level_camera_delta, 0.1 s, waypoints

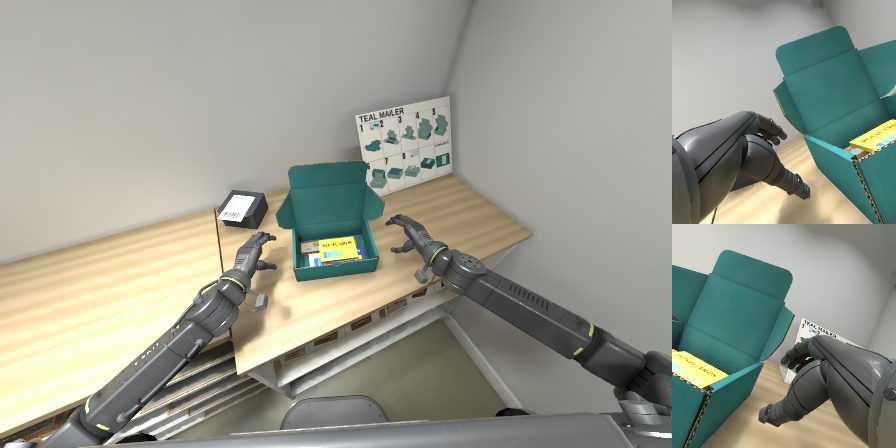R 157 491 395, -51 71 48, -15 -63 76, 62, tips 13 1 104, 17 75 105, 3 77 105, -11 78 102, -23 80 90. L -169 494 341, 34 72 61, 8 62 -78, 63, tips 13 -1 106, 18 -76 105, 3 -77 105, -11 -78 102, -24 -81 89. Base. Head -3 48. Camera 1444, 0 74 67, 100 0 0

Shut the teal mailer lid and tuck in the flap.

R512486509484495513481t500509500i500492500m500492500r500489500l500491502 L486485508488505482488t500496498i500508500m500508500r500511500l500506502 B500500500 E499500
